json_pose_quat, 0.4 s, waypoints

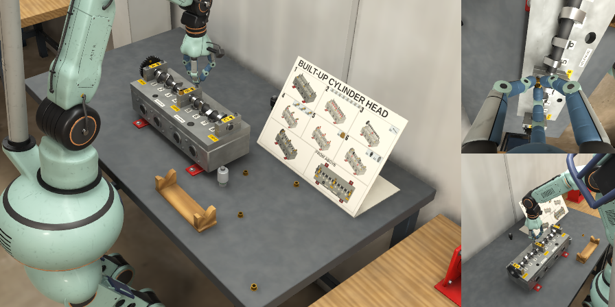R 424 80 1029, 1 0 -100, -95 30 -1, 9, tips 0 -12 146, 10 6 146, -11 6 146. Base. Camera -476 -1208 1988, 49 61 -62, 79 -62 1
{"arm": {"position": [0.424, 0.080, 1.029], "rotation": [0.003, -0.591, 0.806, -0.004], "gripper": 0.009, "thumb": [0.000, -0.012, 0.146], "index": [0.010, 0.006, 0.146], "middle": [-0.011, 0.006, 0.146]}, "base": [0.000, 0.000, 0.000]}

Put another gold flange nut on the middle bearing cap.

{"arm": {"position": [0.424, 0.087, 1.025], "rotation": [0.006, -0.589, 0.808, -0.002], "gripper": 0.000, "thumb": [0.000, -0.007, 0.144], "index": [0.003, 0.002, 0.142], "middle": [-0.004, 0.001, 0.142]}}
